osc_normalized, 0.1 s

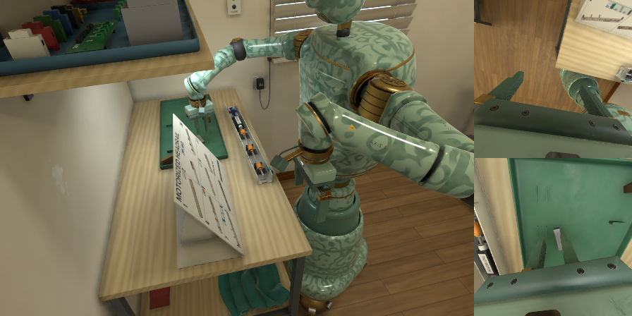R 506 -265 74, 0 0 -100, 96 28 0, 30. L 310 384 247, 0 1 -100, 0 -100 -1, 110. Base. Camera 539 814 735, -13 -78 -61, -98 21 -6

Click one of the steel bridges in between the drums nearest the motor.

[0.027, -0.037, 0.001, 0.002, -0.004, 0.008, 0.46, 0.000, 0.000, 0.000, 0.000, 0.000, 0.000, -1.00, 0.000, 0.000, 0.000]
